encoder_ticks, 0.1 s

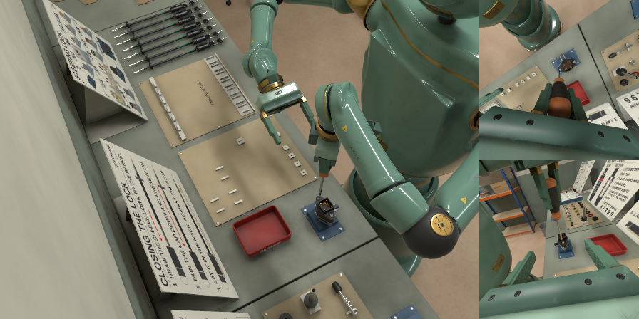R joints 60 64 -70 126 -66 40 -73, 379 -83 992, 1 93 -36, 100 -1 1, 95. L joints 96 23 -75 116 141 -129 -85, 383 57 1036, -1 -1 -100, 71 71 -1, 29. Torso joints 304. Base. Camera 793 515 1919, -22 -52 -82, -89 45 -5
2735,2776,1250,3478,1297,2500,1215,95,3135,2313,1193,3372,3649,575,1080,29,304,0,0,2048

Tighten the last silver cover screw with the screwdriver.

2735,2777,1250,3479,1296,2500,1216,95,3196,2327,1131,3374,3622,671,1338,0,304,0,0,2048
